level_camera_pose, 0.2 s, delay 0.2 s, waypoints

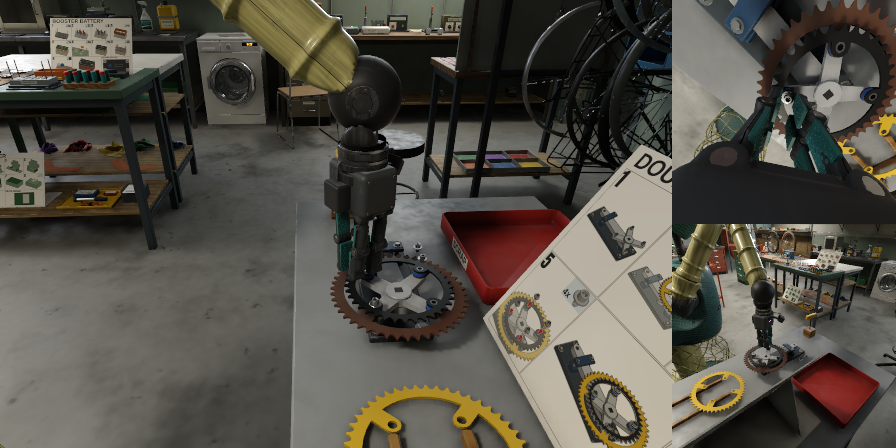R 35 345 517, 0 100 0, 54 0 -84, 17. Base. Camera 1312, 0 48 87, 100 0 0
R509586379500600500554500416017 B500500500

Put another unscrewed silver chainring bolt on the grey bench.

R511586378500600500598500480007
